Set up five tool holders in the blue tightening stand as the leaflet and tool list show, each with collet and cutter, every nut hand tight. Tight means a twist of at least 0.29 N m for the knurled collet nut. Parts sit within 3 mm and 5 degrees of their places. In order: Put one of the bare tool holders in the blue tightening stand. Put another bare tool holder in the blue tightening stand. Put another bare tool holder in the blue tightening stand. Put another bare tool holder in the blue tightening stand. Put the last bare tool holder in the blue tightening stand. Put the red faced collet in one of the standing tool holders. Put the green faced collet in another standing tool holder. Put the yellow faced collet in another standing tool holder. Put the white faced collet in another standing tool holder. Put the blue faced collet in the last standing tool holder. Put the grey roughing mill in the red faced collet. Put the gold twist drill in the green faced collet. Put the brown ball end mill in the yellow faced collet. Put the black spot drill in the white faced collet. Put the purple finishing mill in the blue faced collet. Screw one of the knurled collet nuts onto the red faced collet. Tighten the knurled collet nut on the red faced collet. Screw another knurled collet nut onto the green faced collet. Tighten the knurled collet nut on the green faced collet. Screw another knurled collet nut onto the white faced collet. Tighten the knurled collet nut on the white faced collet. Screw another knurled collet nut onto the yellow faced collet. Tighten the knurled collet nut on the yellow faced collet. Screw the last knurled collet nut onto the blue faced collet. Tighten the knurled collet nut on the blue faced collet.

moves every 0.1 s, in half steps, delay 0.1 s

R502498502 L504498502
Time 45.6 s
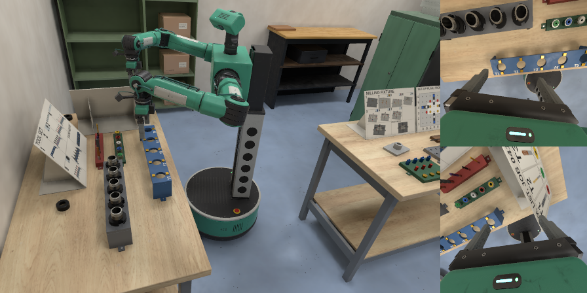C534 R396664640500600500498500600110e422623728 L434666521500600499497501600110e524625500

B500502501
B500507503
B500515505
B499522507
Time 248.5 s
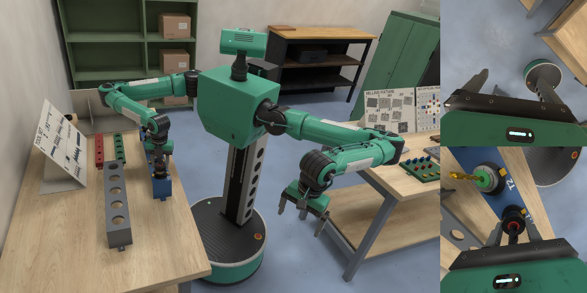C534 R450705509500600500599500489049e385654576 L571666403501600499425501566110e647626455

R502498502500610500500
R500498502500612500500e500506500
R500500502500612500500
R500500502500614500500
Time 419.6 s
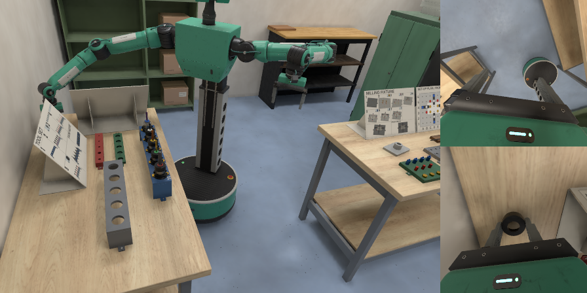C534 R279734633500600500589500546049e338636691 L585636546501600500407501537110e641596620

R504384500500470500500
R506382500500470500500
R512386499500468500500e492448532
R518386497500468500500
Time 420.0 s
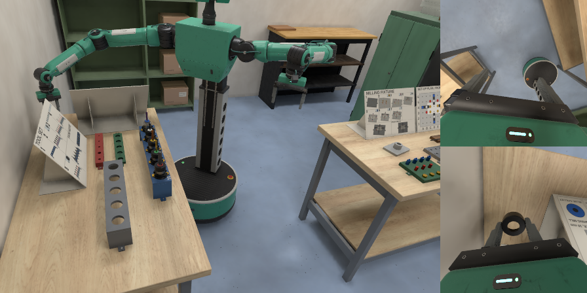C534 R279712633500600500577500563049e335625701 L585636546501600500407501537110e641596620

R528388495500468500500
R536390496500468500500
R548396492500470498500
R561402489500470498500
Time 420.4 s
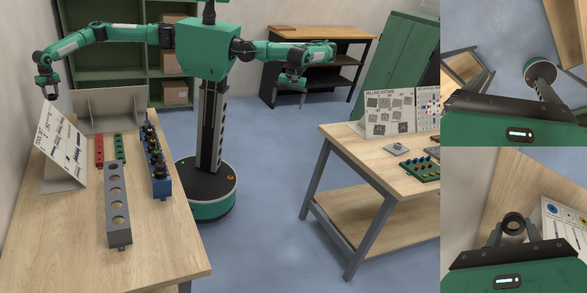C534 R285688632499600500560500580049e334616709 L585636546501600500407501537110e641596620

R573414486500468500500
R583424484500468500500
R595438483502468498500
R601452481502468498500
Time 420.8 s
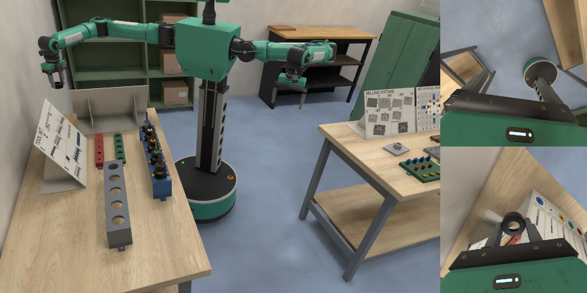C534 R299670629499600500540501592049e334612715 L585636546501600500407501537110e641596620

R607466479500468498500
R611478478500468498500
R613490478500470498500e501490486
R615498478500468498500
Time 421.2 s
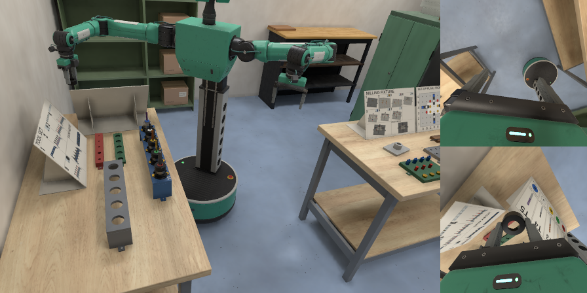C534 R321662624500600500517500599049e335611716 L585636546501600500407501537110e641596620

R613506480500468498500
R613514480500468498500
R613516480500470498500
R613518480500470498500
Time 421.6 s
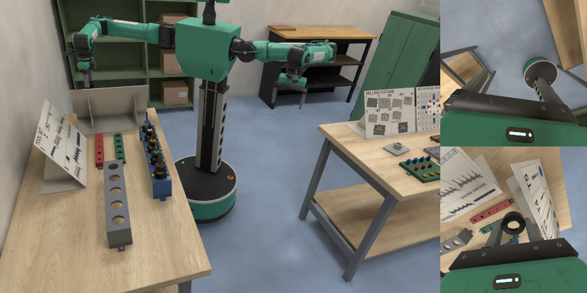C534 R345663619500600500493500600049e334610711 L586636546501600500407501537110e641596620

R611520480500468498500
R609520479498468500500e503496436
R611520480498468500500
R611518480500468498500
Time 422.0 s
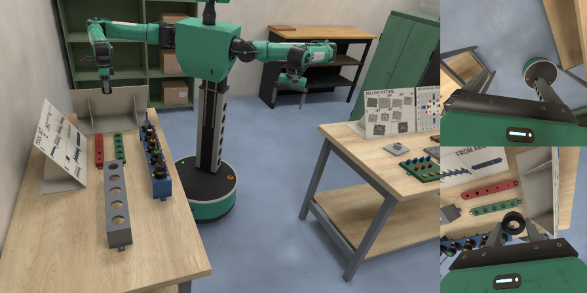C534 R369668614499600500470500596049e334610700 L585636546501600500407501537110e641596620

R609518481500468498500
R609518481500468498500
R609518481500468498500e523504407
R609520481500470500500e529504401
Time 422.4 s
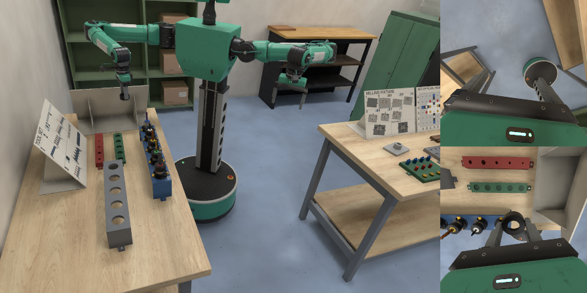C534 R393672609500600500449500586049e337611683 L586636546501600500407501537110e641596620

R601524481498470500500e535508406
R589532484498472498500e534512416
R557536491500478498500e525518445
R524536499500486498500
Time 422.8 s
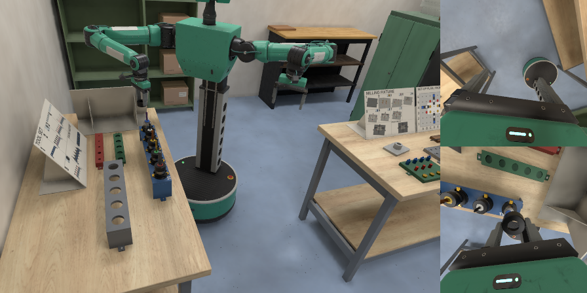C534 R415678605500600500431500572049e343613663 L586637546501600500407501537110e641596620

R506528504
R498514504498498500500
R498506502
R500502502
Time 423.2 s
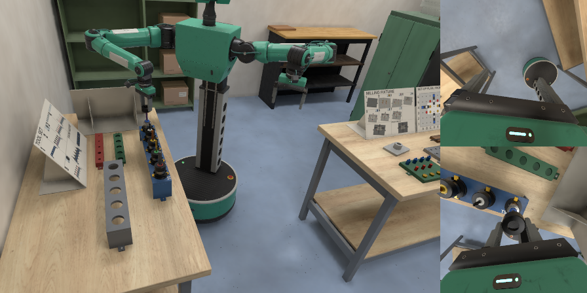C534 R418684604500600500426500567049e345616660 L585636546501600500407501537110e641596620

hold
hold
hold
hold
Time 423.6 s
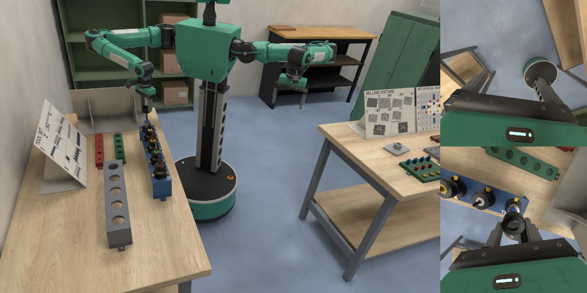C534 R418685604500600500426500567049e345617660 L586636546501600500407501537110e641596620

hold
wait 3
R498500504
hold
hold
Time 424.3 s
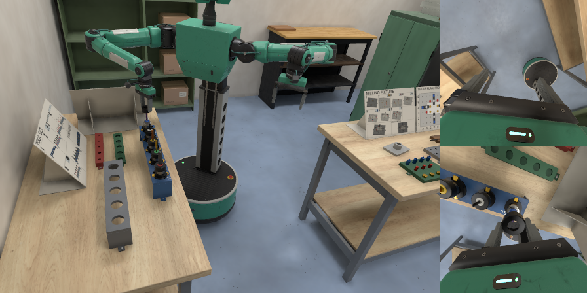C534 R418685604500600500426500567049e345617660 L586636546501600500407501537110e641596620

R498498502
hold
R498500502
R500510502500498500500
R502522502500496500500
R502538502500496500500
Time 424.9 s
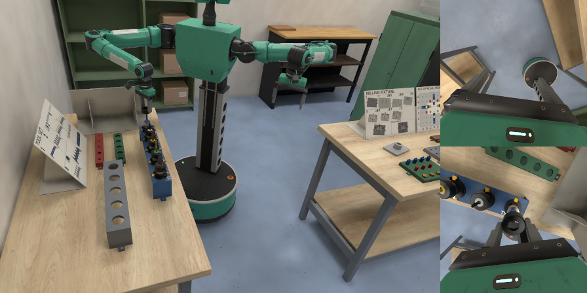C534 R418687604500600500425500567049e345617660 L586636546501600500407501537110e641596620

R500550502
R498552502
R500544502
R500532504
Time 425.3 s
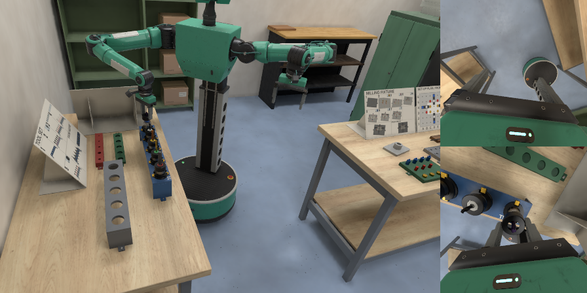C534 R418698604500600500425500566049e346622659 L586636546501600500407501537110e641596620

R500522504
R500516504
R500512502
R498506502
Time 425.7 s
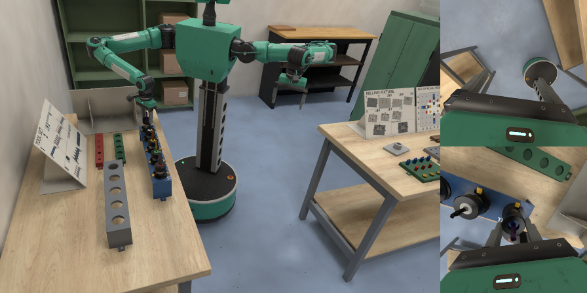C534 R418703604500600500424500566049e346626659 L586636546501600500407501537110e641596620

hold
hold
R498500502500514500500
R498500502500532500500
R498500502500562500500e500508502
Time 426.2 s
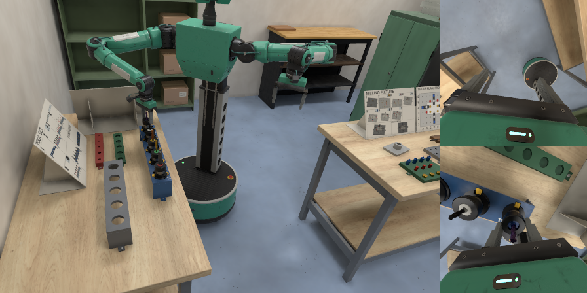C534 R418703604500600500427499568049e347626659 L586636546501600500407501537110e641596620

R498500502500588500500
R498500502500600500500
R498500502500604500500e500514504
R498500504500604500500
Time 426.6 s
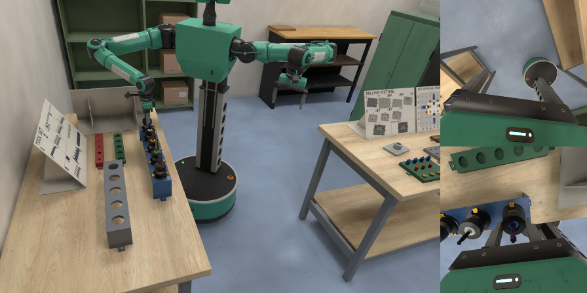C534 R418703604500600500476500597049e346629660 L586636546501600500407501537110e641596620

R498500504500602500500
R498500504500604500500
R498500504500604500500e502514502
R498500504500604500500
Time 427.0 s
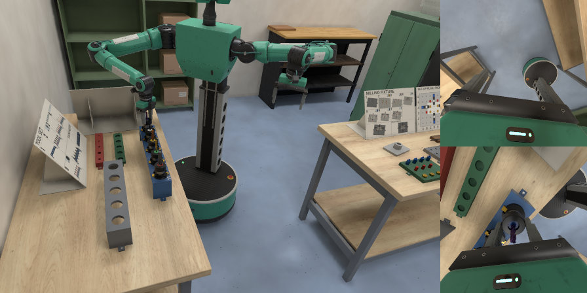C534 R418704604500600500551500586049e346633661 L586636546501600500407501537110e641596620

R498500504500602500500
R500500504502604500500
R500500504502604500500
R500500504500604500500e502512502
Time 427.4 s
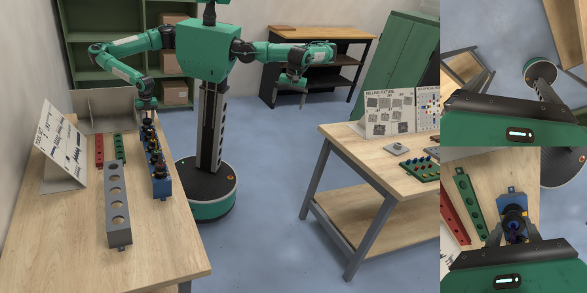C534 R418704604500600500597500526049e347636662 L586636546501600500407501537110e641596620

R500500504500604500500
R500500504500602500500
R500500504500604500500
R500500504500604500500
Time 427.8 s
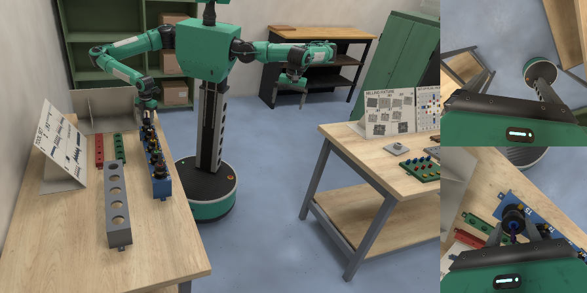C534 R418704604500600500587500452049e347640663 L586636546501600500407501537110e641596620

R500500504500604498500e504516504
R502500504500604498500
R502500504500602498500
R502500504500602498500
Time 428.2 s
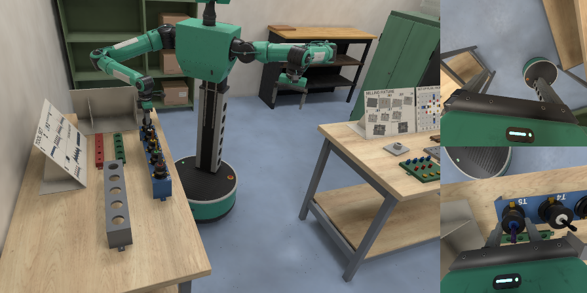C534 R418704604500600500528500404049e348644665 L586636546501600500407501537110e641596620

R502502502500596500510
R502500502500562500508
hold
hold
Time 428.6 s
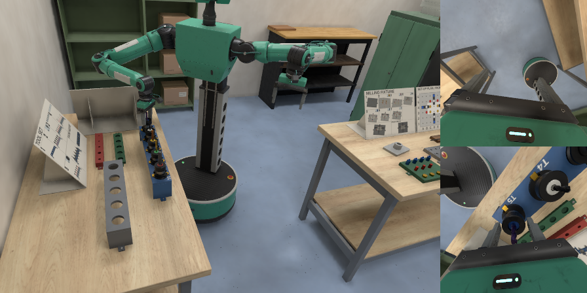C534 R418704604499600500466500406057e349648666 L586636546501600500407501537110e641596620

R498500502500500498500
hold
hold
hold
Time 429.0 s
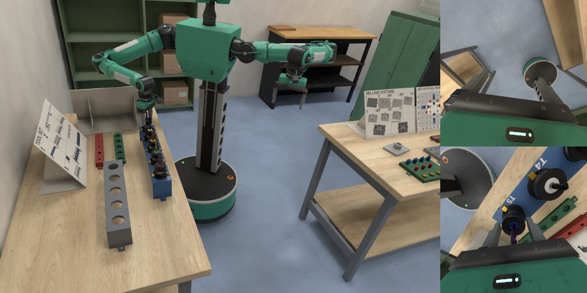C534 R418704604500600500464500407057e349648666 L586636546501600500407501537110e641596620

R500498502500454500500e498484492
R500498502500408500500
R498498504500390500500
R498500504498390500500
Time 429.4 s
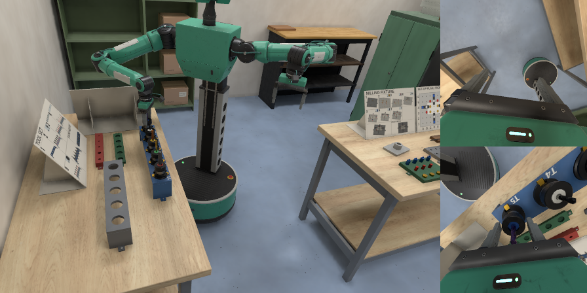C534 R418704604500600500496500400057e348646665 L586636546501600500407501537110e641596620

R500498502498390500500e494476492
R500498502500390500500
R500498502500390500500
R500498502498390500500
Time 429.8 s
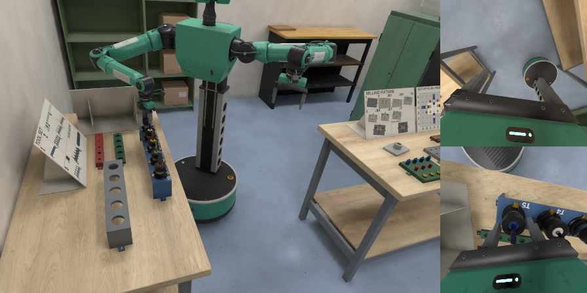C534 R418704604500600500571500429057e347641664 L586636546501600500407501537110e641596620

R498498504498390500500
R498500504500390500500e496474492
R500500504500390500500
R500498502500390498500
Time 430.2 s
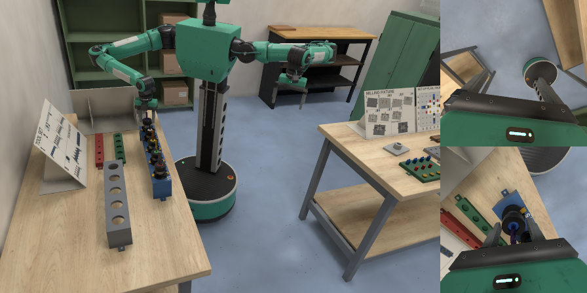C534 R418704604499600500600501504057e347637662 L586636546501600500407501537110e641596620

R500498502500390498500
R498498502500390500500
R500498502498390500500
R500500504500390500500e498478492
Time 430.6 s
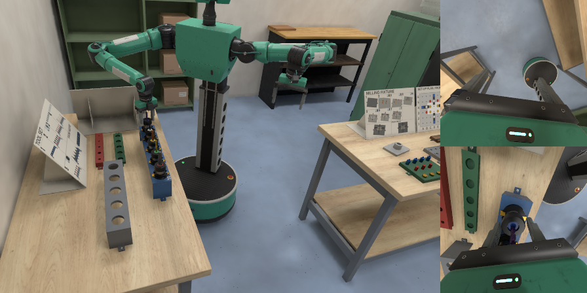C534 R418704604500600500566500575057e347633661 L586636546501600500407501537110e641596620

R498498504500390500500
R498498502500390498500
R500498502500390498500
R498498502498390500500
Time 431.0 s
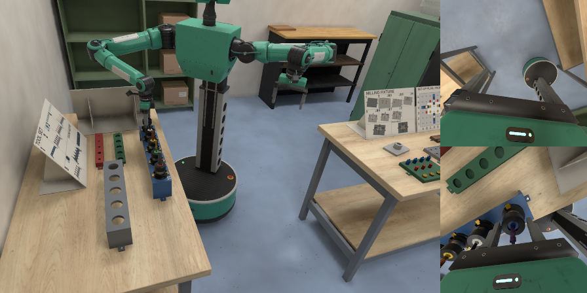C534 R418704604500600500490500599057e346629660 L586636546501600500407501537110e641596620

R500500502498390500500e503480490
R500500504500390500500
R500498502500390500500
R498498502500390500500
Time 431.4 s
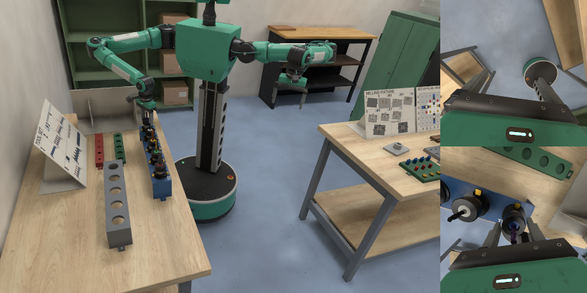C534 R418704604500600500420500560057e347626658 L586636546501600500407501537110e641596620

R498498504500390500500
R498500504500390500500e502482492
R500498502500390500500
R500498502500398500500
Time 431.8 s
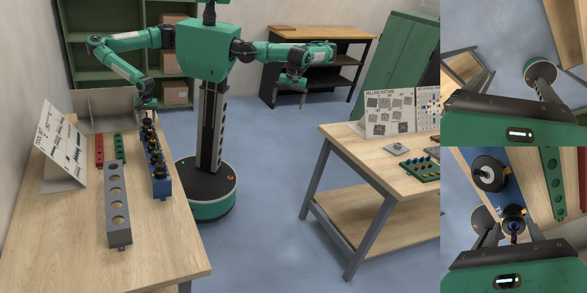C534 R418704604500600500402500482057e347622657 L586636546501600500407501537110e641596620

R500498502500436500500
R498498502500476500500
hold
R500500504
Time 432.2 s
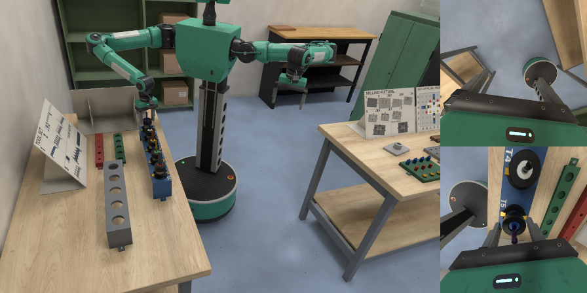C534 R418704604500600500422500438057e347620656 L586636546501600500407501537110e641596620

R500500504500500498460
R500500504500500498460
R498498502498500500460
R500498504500500500490
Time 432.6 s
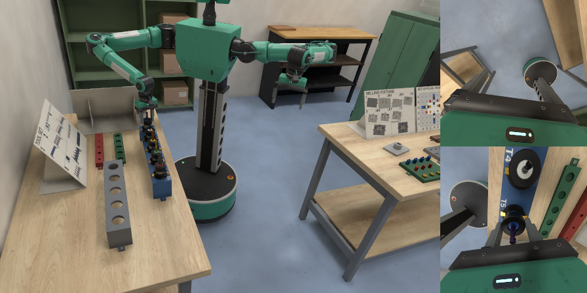C534 R418704604500600500422500438049e347621657 L586636546501600500407501537110e641596620

R500498502500508500490
R500498502500546500490
R500498502500586500500e500506500
R500498502500606500500
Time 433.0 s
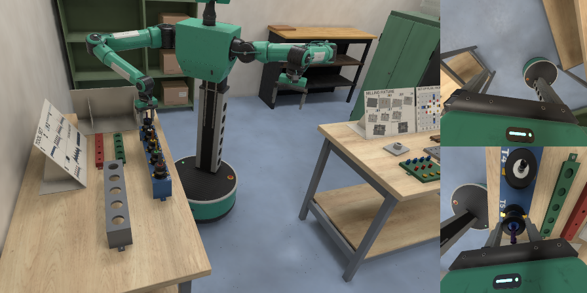C534 R418704604500600500414500449050e347621657 L586636546501600500407501537110e641596620

R500498502500610500500
R500498502500610500500
R500498502500610500500
R500498502500610500500e500514504
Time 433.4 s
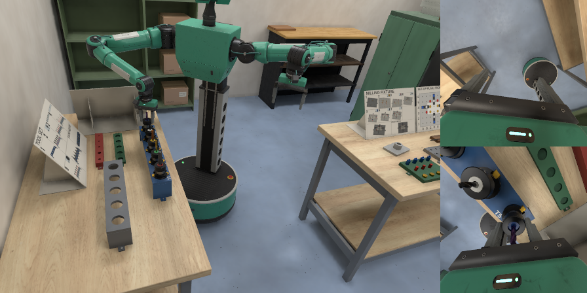C534 R418704604500600500404500527050e347624658 L586636546501600500407501537110e641596620

R500498502502610500500
R500498502502610500500
R498498502500610500500
R498498502500610500500e502514502
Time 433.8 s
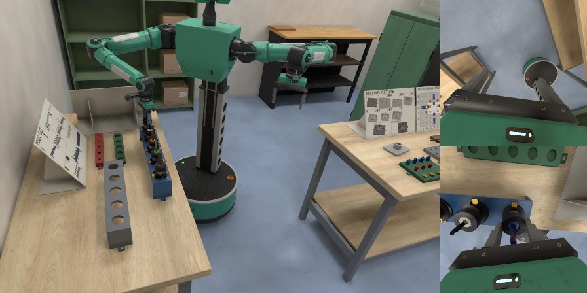C534 R418704604500600500454500589050e346628660 L586636546501600500407501537110e641596620

R498498502502610500500
R498498502502610500500
R498498502502610500500
R498498502502612500500e502514502
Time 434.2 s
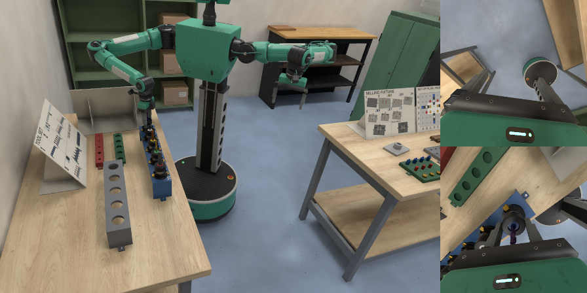C534 R418704604500600500533500595050e346632661 L586636546501600500407501537110e641596620

R498498502502610500500
R500498502500610500500
R500498504500610500500
R498498502500610498500
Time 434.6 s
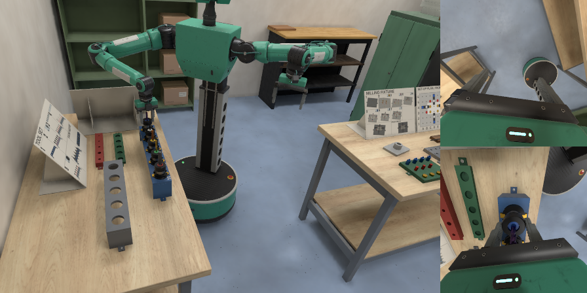C534 R418704604499600500592501540050e347635662 L586636546501600500407501537110e641596620

R498498502500610498500e502512504
R498498502500610500500
R498498502500610500500
R498498502500610498500
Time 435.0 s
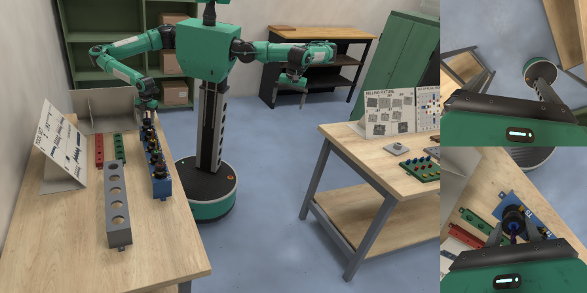C534 R418704604499600500592501461050e347639663 L586636546501600500407501537110e641596620

R498498502500610500500
R498498502500610500500e504518504
R498498502500612500500
R498498502500612500500
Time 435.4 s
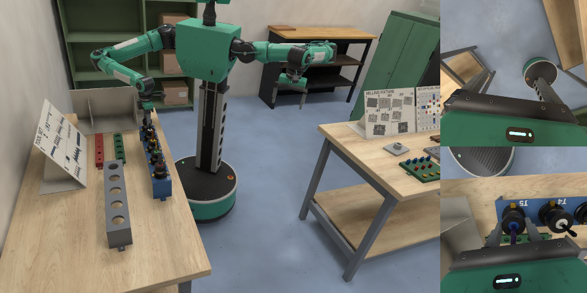C534 R418704604500600500534500406050e348644665 L586636546501600500407501537110e641596620

R498498502500602500510
R498498502500564500507
R498498502500524500500
hold
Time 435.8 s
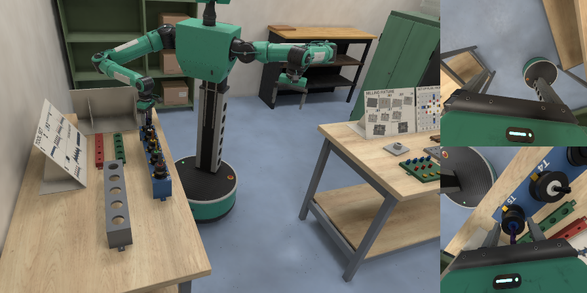C534 R418704604500600500467500406056e349648666 L586636546501600500407501537110e641596620

hold
hold
R500498504500454500500e496484494
R500498504500408500500
